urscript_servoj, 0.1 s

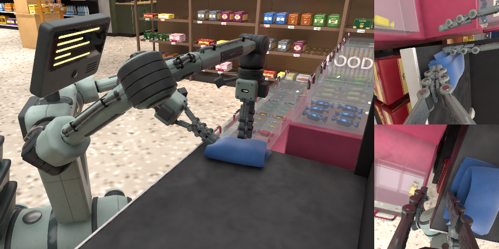R joints 135 33 -124 80 126 -93 76, 579 -212 970, -3 -3 -100, -64 -77 4, 40. L joints 99 6 -78 117 47 -83 -13, 482 -206 971, 70 -49 -53, 43 -30 85, 0. Torso joints 233. Camera 243 -920 1350, 21 89 -41, 97 -24 -1
servoj([2.3502, 0.5755, -2.1705, 1.3929, 2.2025, -1.6285, 1.3198]) # right
rq_move(168) # right
servoj([1.7311, 0.1028, -1.3588, 2.0353, 0.8287, -1.4566, -0.2251]) # left
rq_move(255) # left
set_torso([0.233])

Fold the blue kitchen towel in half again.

servoj([2.3499, 0.5783, -2.1704, 1.4006, 2.2028, -1.6244, 1.3238]) # right
servoj([1.7304, 0.1023, -1.3595, 2.0326, 0.8323, -1.4564, -0.2271]) # left
